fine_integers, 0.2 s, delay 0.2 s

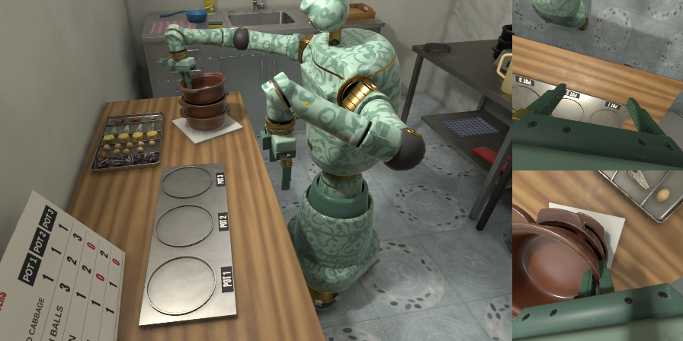R 596 -357 167, -12 11 -99, 72 -67 -17, 8. L 400 421 253, 0 0 -100, 0 100 0, 110. Base. Camera 599 1120 794, -16 -79 -60, -98 20 -1
59551,-35673,16697,-27382,-11886,1010,768,40040,42114,25282,18,-31406,11,11000,0,0,0

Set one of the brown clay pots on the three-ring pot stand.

59582,-35772,18082,-27432,-11869,948,0,39992,42092,25313,16,-31411,3,11000,4,-5,-1
